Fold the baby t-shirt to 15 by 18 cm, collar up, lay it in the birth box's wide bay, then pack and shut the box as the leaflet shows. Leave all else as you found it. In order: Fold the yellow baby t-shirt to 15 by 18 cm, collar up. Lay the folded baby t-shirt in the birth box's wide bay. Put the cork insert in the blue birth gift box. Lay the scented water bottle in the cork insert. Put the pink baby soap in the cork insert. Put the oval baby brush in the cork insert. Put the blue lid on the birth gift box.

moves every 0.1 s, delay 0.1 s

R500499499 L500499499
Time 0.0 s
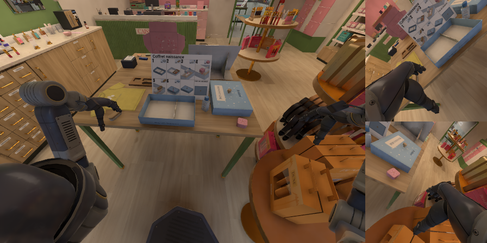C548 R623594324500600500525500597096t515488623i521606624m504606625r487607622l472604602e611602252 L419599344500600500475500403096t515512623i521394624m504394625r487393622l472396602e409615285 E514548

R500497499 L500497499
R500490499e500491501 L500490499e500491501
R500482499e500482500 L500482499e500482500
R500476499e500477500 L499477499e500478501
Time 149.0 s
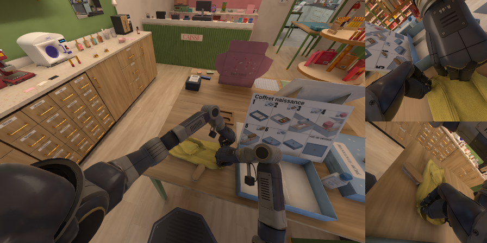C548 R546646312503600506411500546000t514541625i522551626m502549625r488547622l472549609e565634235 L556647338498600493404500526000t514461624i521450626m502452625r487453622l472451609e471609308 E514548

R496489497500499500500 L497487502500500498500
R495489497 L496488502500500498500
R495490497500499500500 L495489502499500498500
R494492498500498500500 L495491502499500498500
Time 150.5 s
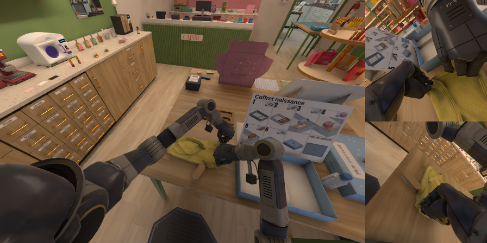C548 R543640311503600506410500543000t514541625i522551626m502549625r488547622l472549609e567633239 L553640340503600492404505527000t514460624i522450626m502452625r487453622l472451609e468609309 E514548

R493486502500498498500 L491486502499500497500
R491483501499498498500 L488482503499500497500
R488482502 L487481502499500497500
R487482502500499499500 L487481503499500496500
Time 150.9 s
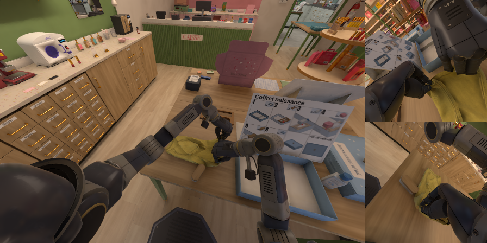C548 R539633312505600505409503541000t514541625i522551626m502549625r488547622l472549609e572631246 L549633341508599491404510526000t514460624i522449626m502452625r487453622l472451609e465609310 E514548

R486483502500499498500 L485483502499500496500
R484484502 L483485503499500497500
R482486503499500499500 L481487504499500497500
R482487505 L480487506498500496500
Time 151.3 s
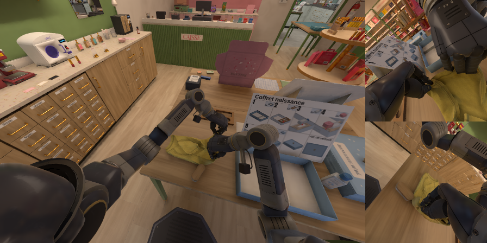C548 R532626313508600505408505540000t514541625i522551626m502549625r488547622l472549609e574627254 L542626343513599489405516526000t514460624i522449626m502452625r487453622l472451609e461610310 E514548

R481488506500500499500 L480488506498500496500
R480489506 L480489505499501497500
R479491505500500499500 L479490505499500496500
R479493504 L479492505499500496500
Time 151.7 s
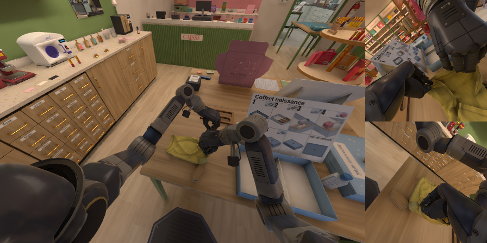C548 R524621316509599504409507540000t514541625i522551626m502549625r488547622l472549609e573623263 L534621346519597487406522526000t514460624i522449626m502452625r487453622l472451609e456611310 E514548

R478495504500500499500 L478494505499500496500
R478496505 L478495506499500496500
R478497505499500499500 L477497507499500496500e487500500
R479497505 L477499507499500497500
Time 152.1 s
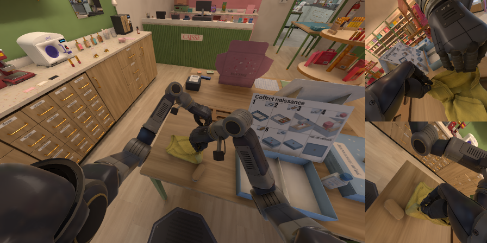C548 R515620319511599503409509540000t514541625i522551626m502549625r488547622l472549609e571620270 L524619349526596486408529525000t514460624i522449626m502452625r487453622l472451609e451612309 E514548

R479499505500500499500 L477500506499500497500
R479501504 L478501504499500497500
R479503504 L478503504499500497500
R479504504500500499500 L478505503499500497500
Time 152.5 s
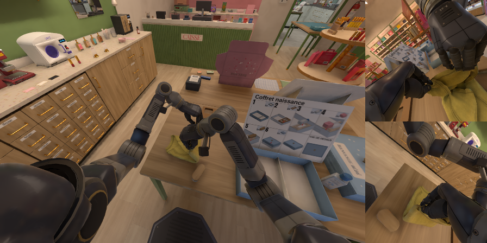C548 R505620321512599503409510540000t514541625i522551626m502549625r488547622l472549609e567617275 L514620352530594484409533525000t514460624i522449626m502452625r487453622l472451609e447613308 E514548

R482505504 L480506504499500497500
R484506505 L483506504499500498500
R488506503 L488505503
R492504501 L493504501500500499500
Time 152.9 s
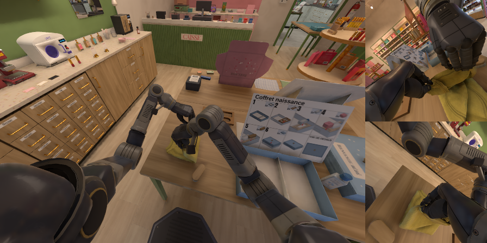C548 R498623323513599502409512540000t514541625i522551626m502549625r488547622l472549609e563616277 L507623354533593483410537524000t514460624i522449626m502452625r487453622l472451609e444614306 E514548

R496501499500500500500 L497502499
hold
hold
R501500499
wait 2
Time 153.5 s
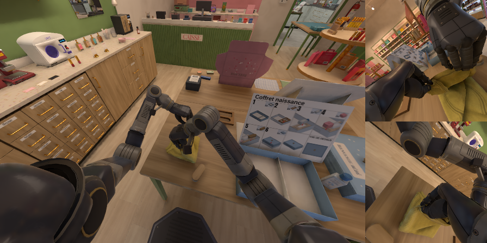C548 R497624324514599502409512540000t514541625i522551626m502549625r488547622l472549609e563616277 L506623354534592483411537524000t514460624i522449626m502452625r487453622l472451609e444615306 E514548

hold
R501499499
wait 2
R497502500 L498502499
R493504502500500499500 L495504500
R488507503499499498500 L490507502500500499500
R485510505 L487509503500500498500
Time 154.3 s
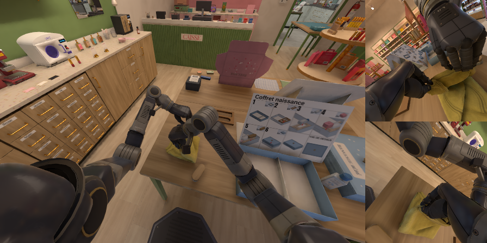C548 R495625325515599502409513539000t514541625i522551626m502549625r488547622l472549609e561615279 L505625354534592483411538525000t514460624i522449626m502452625r487453622l472451609e443615305 E514548

R484513505499500499500 L487511503
R485513504500500499500 L488512502500501499500
R487513503500500499500 L489512502500501499500
R489514503500500499500 L489513502500500499500
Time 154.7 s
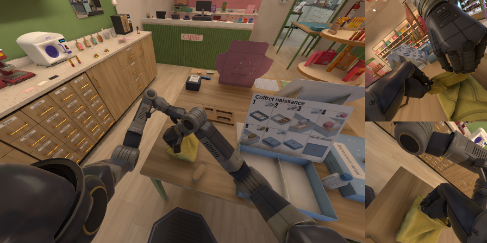C548 R488631327517599500409515539000t514541625i522551626m502549625r488547622l472549609e557614280 L499630356536591482412540525000t514460624i522449626m502452625r487453622l472451609e441615304 E514548

R490515503500500499500 L489515502
R490516502e497499502 L490516502500500499500
R491517501 L491517502
R493517502500500500500 L491517502
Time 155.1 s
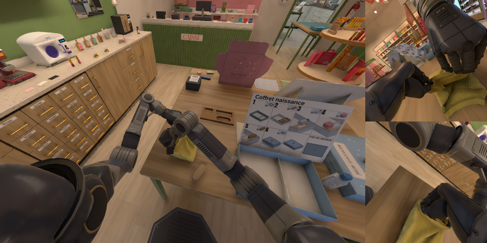C548 R483638329518598500409517538000t514541625i522551626m502549625r488547622l472549609e556614280 L494637357538591482413542525000t514460624i522449626m502452625r487453622l472451609e440616303 E514548

R494516502 L493516501500500500500
R495513501 L496515500
R497510500500500500500 L497511500
R498507500 L498506499
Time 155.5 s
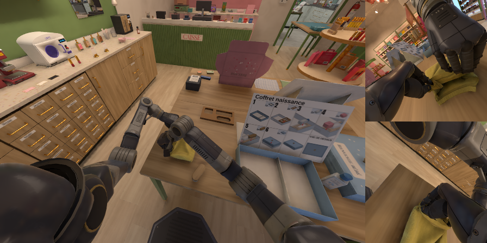C548 R481644330519598499409517538000t514541625i522551626m502549625r488547622l472549609e554615279 L491644358538591482413542525000t514460624i522449626m502452625r487453622l472451609e440616303 E514548

L499502499
hold
hold
hold
R501501500 L500501499500500501500
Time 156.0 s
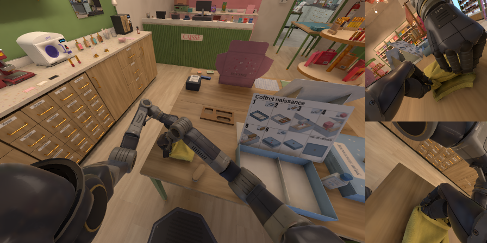C548 R480646330519598499409517538000t514541625i522551626m502549625r488547622l472549609e554615279 L491645358538591482413542525000t514460624i522449626m502452625r487453622l472451609e439616303 E514548

R500503500 L499504499501499502500
R500504500501501499500 L498505499501499503500
R501504500 L498504499501500503500
R501502500 L499502499
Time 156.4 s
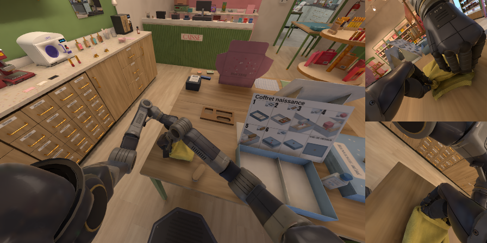C548 R480647330519598500410518539000t514541625i522551626m502549625r488547622l472549609e554615279 L490647358535592483411539524000t514460624i522449626m502452625r487453622l472451609e439617302 E514548

hold
hold
hold
Rt505535481i496478489m503491495r500501500l500501500 Lt505467483i497521490m503509495r500499500l500499500
Rt503521491i498489495m502498498r500503499l499506501 Lt503481491i498510495m502501497r499493501l500494500
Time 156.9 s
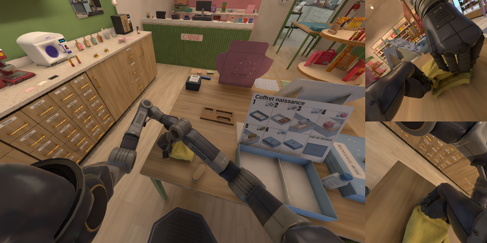C548 R480648331520598500410518539000t514541625i522552626m502549625r488547622l472549609e554615279 L490648359535592483411538525000t514460624i522449626m502452626r487453622l472451609e439617303 E514548

Rt501499498i499507500m501510500r500513500l499511501 Lt501501499i499492501m501489500r500489500l499488501
Rt501488500i499512500m501515501r500516500l500517500 Lt501512501i500486500m501483501r500486500l500482501
Rt501485500i499513499m501514499r500512500 Lt501514501i499487499m501486500l500487500
Rt500486501i499511499m501510500r500508500 Lt500512501i500490499r500492500l501493499
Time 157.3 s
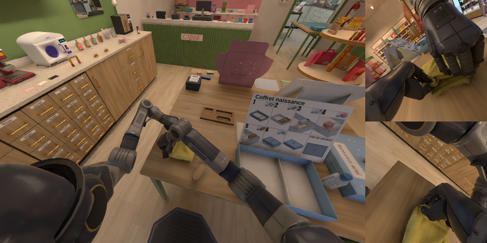C548 R480648331520598500410518539015t515532624i522562626m504563626r488562621l472565610e554615279 L490648359535592483411538525016t515468624i521438626m504436626r487439622l472434610e439617302 E514548

Rt500495500i499504499m500503499 Lt500504500i500496499m500498499r500495500
Ri499500500 Li500499500
Rt500502500m500499500 Li500501500m500501500
hold
hold
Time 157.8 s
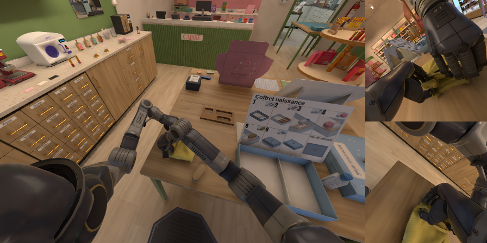C548 R480648331520598500410518539022t515528624i521566625m504566625r488566621l472568609e554615279 L490648359535592483411538525022t515472624i521435625m504435625r487434622l472432609e439617302 E514548

hold
R499499499 L500499499500500501500
R497499499 L499498500501500504500
R493498500500500501500 L496496501502499507500
R489494501 L491492501503499510500
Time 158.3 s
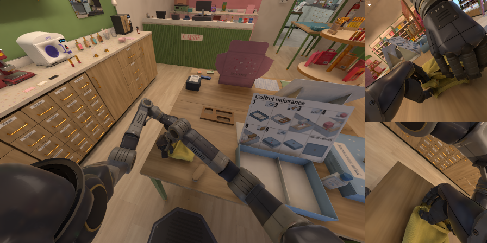C548 R478647331519598500410518539022t515528624i521566625m504565625r488566621l472568609e553615280 L488647359530594485409533525022t515472624i521435625m504435625r487434622l472432609e439616303 E514548

R487490501500500502500 L488488502503500511500
R488487500501500503500 L489485503503500511500e492490508
R493485499502500504500 L492484503503500510500
R499484497502501505500 L497485502502501509500
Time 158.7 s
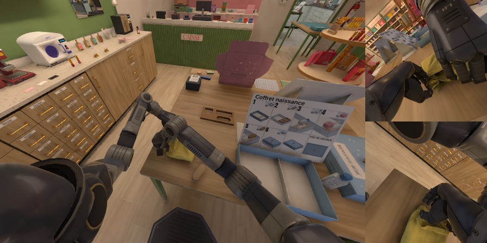C548 R474643331515599501409514539022t515529624i521566625m504565625r488566621l472568609e551613281 L483642361514598489405516526022t515472624i521435625m504435625r487434622l472432609e436614305 E514548

R504485495502503504500 L502485500502501507500
R507485494501504504500 L505484500502501506500
R510484493501505504500 L505484500502501506500
R514485491502507504500 L505484500502501506500
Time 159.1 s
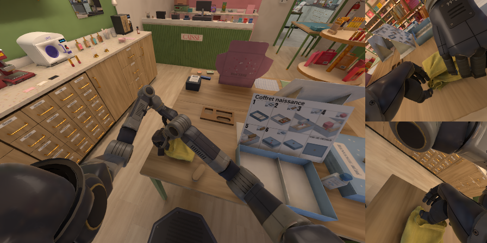C548 R476636329509600502411507545022t515529624i521566625m504565625r488566621l472568609e553615279 L484636362504600492404506527022t515472624i521435625m504435625r487434622l472432609e436610308 E514548

R517485490502508504500 L504485499502501504500
R518486490501508503500 L504487499502501503500
R516487490501507503500 L503489499
R514490491500505502500 L502491499501501501500
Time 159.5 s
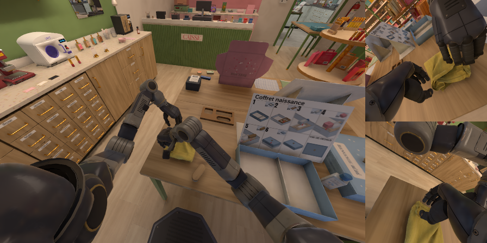C548 R482630326504600504417501555022t515529624i521566625m504565625r488566621l472568609e557619274 L485630362499600494404500529022t515472624i521435625m504435625r487434622l472432609e437608311 E514548

R510493494500504501500 L502494499
R505497497
hold
L500499499
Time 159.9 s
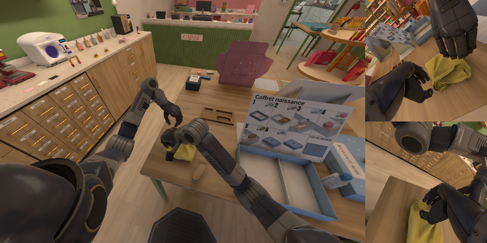C548 R485628324503600504419500558022t515529624i521566625m504565625r488566621l472568609e558621272 L485629362498600495404500529022t515472624i521435625m504435625r487434622l472432609e437607311 E514548

hold
R501499498500501500500t500493500i500507500m500507500r500507500l500507500 L501499499t500507500i500493500m500493500r500493500l500493500
R503499496500504500500 L504498499500501500500
R506499495500508500500 L507498498
R510499493499513500500 L510499498500502500500
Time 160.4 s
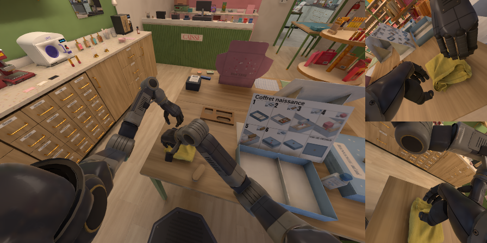C548 R486628323503600504422500563035t515522624i521572625m504572625r488572621l472574609e558621271 L486628362498600495405500530035t515478624i521428625m504428625r487427622l472426609e438607312 E514548

R512499491499516501500 L511500498500502500500
R512500491500517501500 L512499498500502500500
R512500493500517500500 L512498497500502500500
R512500493499516500500 L513498497500503500500
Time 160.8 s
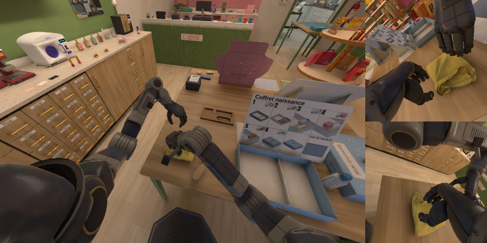C548 R491628320503600502441500581036t515522624i521572625m504572625r488573621l472574609e558625266 L491628362498600495406500533036t515479624i521428625m504428625r487427622l472426609e440606313 E514548

R511500493499516501500 L513499497500503500500
R510500494500517501500e500503495 L512499496500502500500
R510500494500517501500 L510499496499502500500
R510500495499517500500 L510500496499503500500
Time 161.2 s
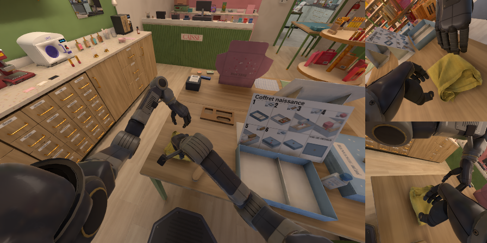C548 R496628318501600501463500593036t515522624i521572625m504572625r488573621l472574609e558626263 L496628361498600494407500537036t515479624i521428625m504428625r487427622l472426609e443605314 E514548

R508500496499517500500 L510500496500503500500
R507500497500517501500 L509500497500502500500
R507500497500516501500 L508499497500502500500
R506500497500516501500 L508499497500503500500
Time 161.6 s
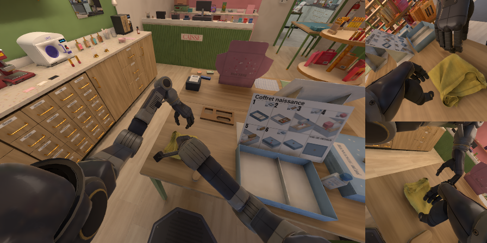C548 R499629317500600500488500599036t515522624i521572625m504572625r488573621l472574609e556627262 L500628360497600493409500541036t515479624i521428625m504428625r487427622l472426609e446604315 E514548

R506500498500517501500 L508499497500503501500
R507500498500517501500 L508500496499503501500
R508500499500517501500 L507500496499503500500
R507501500500517500500 L507500496500503500500
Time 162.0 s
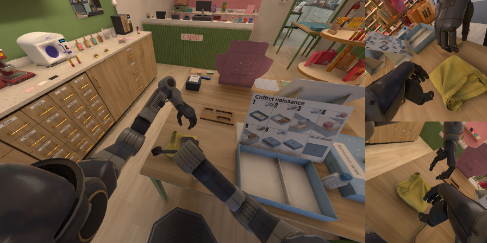C548 R502629316498600500514500599036t515522624i521572625m504572625r488573621l472574609e553627263 L503628359496600492411500545036t515479624i521428625m504428625r487427622l472426609e448603316 E514548

R506501500500516500500 L507500496500503500500
R506500500501516501500 L507501497499503500500
R505500500501517501500e489500499 L506501497499503501500
R505500501501517501500e476505487 L506501497500503501500
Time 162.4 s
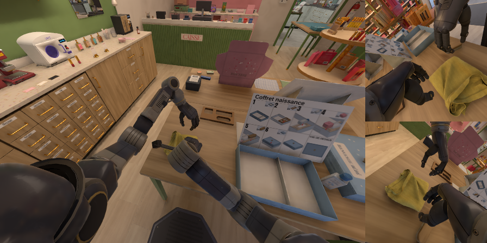C548 R504629317497600502539500592036t515522624i521572625m504572625r488573621l472574609e550627263 L506629358495600492413500549036t515479624i521428625m504428625r487427622l472426609e450602317 E514548

R505502501500517501500e468508478 L506501496500503500500
R505503500500517501500e469505479 L506501496500502500500
R505502501501516500500e473502483 L506501497500502500500
R505502502501517500500e475499486 L506502497500503500500
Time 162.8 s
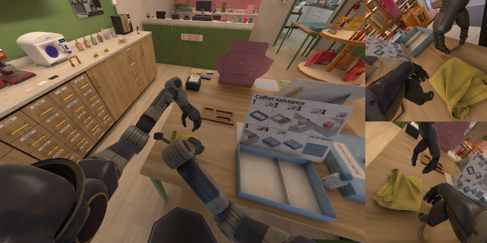C548 R506630318496600503561500579036t515522624i521572625m504572625r488573621l472574609e537629255 L509630357495600492415500552036t515479624i521428625m504428625r487427622l472426609e452601317 E514548

R505502502501517501500e475497488 L506503496500503500500
R504502501501517501500e477496490 L506503495500502500500
R503503501501517500500e479495492 L506503494500502501500
R503504502501517500500e480494495 L507503494500502501500
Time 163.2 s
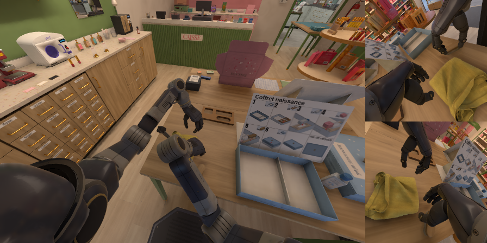C548 R508631319496600505580500560036t515522624i521572625m504572625r488573621l472574609e526627250 L511631355494599491417500556036t515479624i521428625m504428625r487427622l472426609e454601317 E514548

R504506503501516501500e483494497 L508505494500502501500
R504507504501516502500e485494499 L508508493501502501500
R504508505500517502500e487493501 L507509492501502501500
R503510504500517502500e488493503 L507509492501502501500
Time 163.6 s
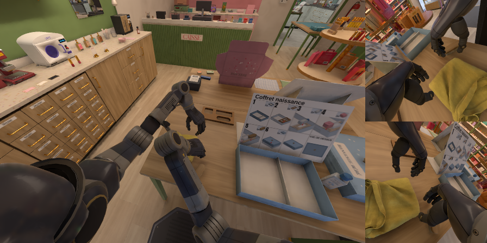C548 R509635321495600507592502538036t515522624i521572625m504572625r488573621l472574609e520624249 L514635353492599492419498558036t515479624i521428625m504428625r487427622l472426609e456603316 E514548

R503510504501516502500e489493502 L507509493502502501500
R503510505501514502500e488493501 L507509494501502501500
R503508504501512502500e488492501 L506508495501502501500
R503506502500509501500e490493501 L505506496501501501500
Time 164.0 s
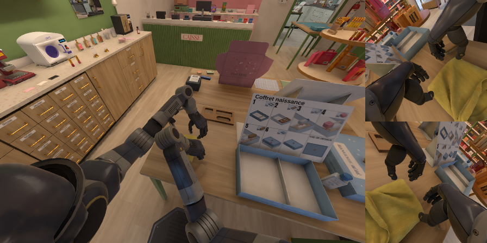C548 R511639324494599509598505517036t515522624i521572625m504572625r488573621l472574609e515621249 L517639351490599494421496561036t515479624i521428625m504428625r487427622l472426609e457604315 E514548

R501503502500506500500e493495501 L503504496
R501501500
hold
hold
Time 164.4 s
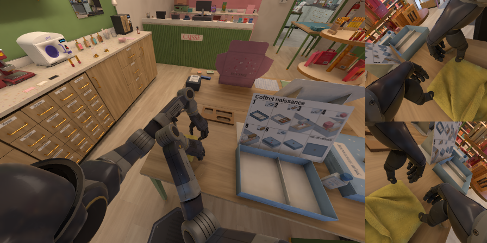C548 R511640324494599509599505512036t515522624i521572625m504572625r488573621l472574609e513620249 L518640350490599495421495561036t515479624i521428625m504428625r487427622l472426609e457605315 E514548

R501503500 L501502499
R501507500e498500496 L501506499
R501512499501500501500e496500493 L501512498
R500515499e499501494 L502515498501499501500
R501515499 L502515497
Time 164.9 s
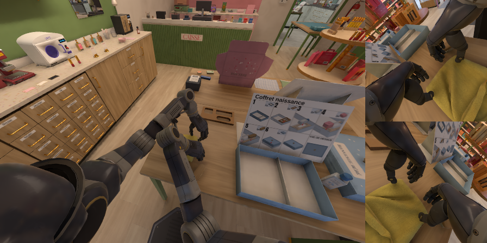C548 R511644325493599510599505512036t515522624i521572625m504572625r488573621l472574609e512621247 L518644350490599495421495561036t515479624i521428625m504428625r487427622l472426609e458606314 E514548

R501513499 L501513498500499500500
R501509500 L500510499
R501506500 L500506499
L500503499
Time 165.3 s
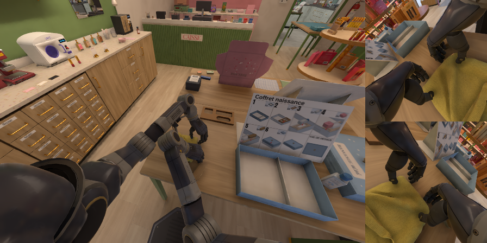C548 R511649325493599510599505512036t515522624i521572625m504572625r488573621l472574609e514622246 L518649350489599495420495560036t515479624i521428625m504428625r487427622l472426609e458607313 E514548

R500501499
Rt500499500
Lt499500500
hold
Rt500499501
R501501499 L500501499
hold
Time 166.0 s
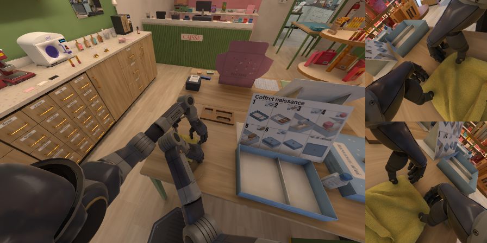C548 R511650325493599510599505512036t515522625i521572625m504572625r488573621l472574609e514622246 L518650350489599495420494560035t515478624i521428625m504428625r487427622l472426609e458607313 E514548

R500501499
Rt500499500 Lt500500501
hold
Rt500498500
Lt500501500
Rt500503500i500497500m500497500r500497500l500497500 Lt500495500i500502500m500503500r500504500l500503500
Rt500505500i500495500m500495500r500495500l500495500 Lt500493499i500504500m500505500r500505500l500505500
Rt500505500 Lr500505500
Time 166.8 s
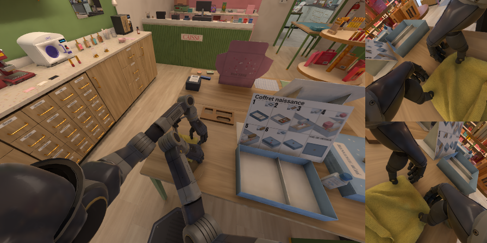C548 R511650325493599510599506512034t515523625i521571625m504571625r488571621l472573609e514622246 L518650350489599495420494560032t515477625i521429625m504429625r487429622l472427609e458607313 E514548

Rt500505500i500495500m500495500r500495500l501495500 Lt500494499i500504500m500505500r500505500l500505500
Rt500505500i500495500m500495500r500495500l501495500 Lt500496500i500504500m500505500r500505500l500505500
Rt500506500i500495500m500495500r500495500l500495500 L501501498t500496500i500504500m500505500r500505500l500506500
R502502499t500506499i500495500m500495500r500495500l500495500 Lt500496500i500504500m500505500r500505500l501506500
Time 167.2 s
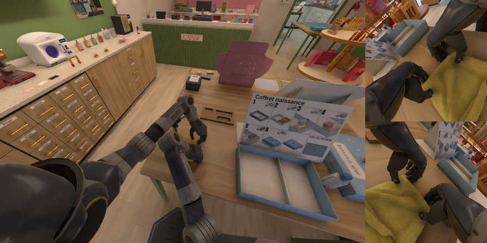C548 R511650325493599510599506512023t515526625i521565625m504564625r488565621l473566609e514622246 L518650350489599495420494560023t515472625i521433625m504436625r487435622l472434609e458607313 E514548

Rt500507499i500495500m500495500r500495500l500495500 Lt500495500i500504500m500505500r500505500l501506500
R501501499t500507499i500495500m500495500r500495500l500495500 L500501499t500494500i500505500m500505500r500505500l500506500
Ri500494500m500495500r500495500l500495500 Lt500493500i500505500m500506500r500506500l500505500
Rt500506500i500494500m500495500r500495500l500495500 Lt500498499i500505500m500506500r500506500l500505500
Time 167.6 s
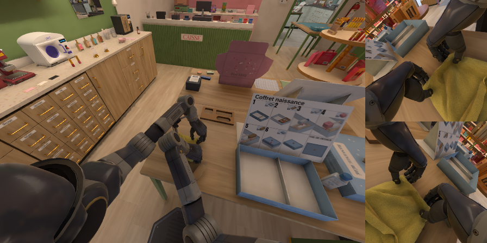C548 R511650325493599510599506512013t515531625i521560626m504559625r488558622l472560609e514622246 L518650350489599495420494560017t515471625i521437626m504440626r487442622l472441609e458607313 E514548

R502502499t500506500i500493500m500495500r500495500l500494500 Li500506500m500507499r500506500l500506500
Rt500501500i500493500m500494500r500495500l500494500 Li500507500m500507499r500506500l500506500
Rt500501499i500492499m500494500r500495500l500494500 Li500507499m500507499r500506500l500506500
R501502499i500492498m500494500r500495500l500495500 Li500508499m500507499r500505500
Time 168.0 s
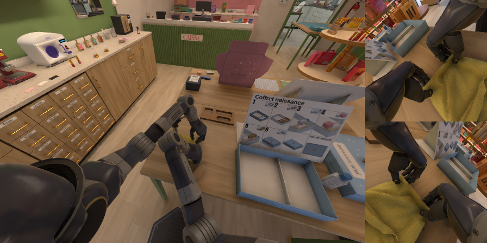C548 R511650325493599510599506512009t515531626i521554627m504553626r488552622l472553610e514622247 L518650350489599495420494560013t515473625i521443626m504446626r487449622l472448610e458607313 E514548

Rt500506499i500495499m500498499r500495500 Li500507499m500507499
R500501499t501519495i499490496m500497497 Li500507499
Rt503532488i498484493m501494495 Lt501491498m501504498
Rt505541480i497478489m501490494 Lt502476493i498511495m501507496
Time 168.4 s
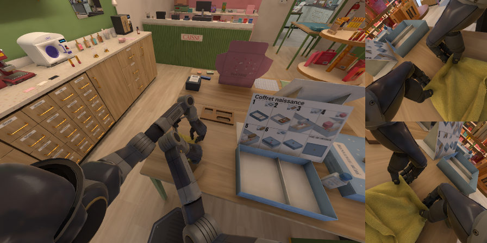C548 R511650326493599510599506512004t515532625i521551626m504551625r487547622l472549610e514622247 L518650350489599495420495560009t515473625i522448626m503451627r487453622l472451610e458607313 E514548

Rt504539481 Lt504464486i497518492m501510494
Lt505460483i498520490m501512494
R501502499
Rm500489494 Lt505461482i497521490
